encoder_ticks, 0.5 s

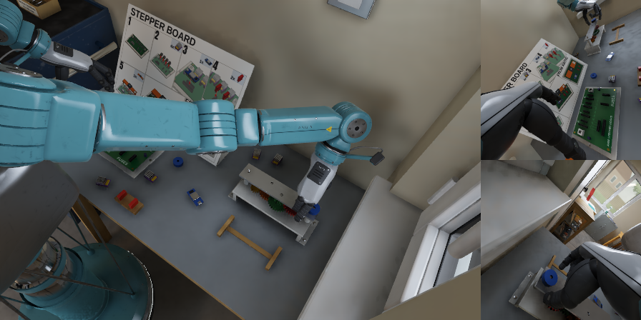R joints 51 26 65 46 -59 -115 132, 280 -619 113, 1 -1 -100, -94 35 -2, 36, tips 16 11 124, 15 81 125, 6 43 74. L joints 39 20 -59 119 33 -80 18, 367 -15 180, 0 0 -100, -59 80 0, 96, tips 15 12 123, 21 -106 124, 4 -106 125. Torso joints 405. Base. Camera -119 -539 786, 57 12 -81, 31 -95 7
2624,2346,2790,2569,1377,743,3547,36,16,11,124,15,81,125,6,43,74,2488,2279,1382,3402,2423,1140,2254,96,15,12,123,21,-106,124,4,-106,125,405,0,0,2048

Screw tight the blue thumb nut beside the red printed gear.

2662,2358,2857,2532,1317,761,3591,36,15,11,124,15,81,125,6,43,75,2488,2280,1382,3402,2423,1141,2253,96,15,12,123,21,-106,124,4,-106,125,405,0,0,2048
